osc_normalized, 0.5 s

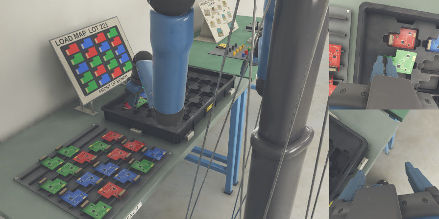R 341 -474 114, 39 -20 -90, -45 -89 0, 94. L 522 89 87, 35 10 -93, 28 -96 0, 10. Base. Camera -479 665 729, 69 -51 -51, -62 -79 -4

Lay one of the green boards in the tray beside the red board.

[0.000, 0.000, 0.000, 0.000, 0.000, 0.000, -1.00, 0.010, -0.086, -0.113, -0.002, -0.005, 0.063, 1.00, 0.000, 0.000, 0.000]
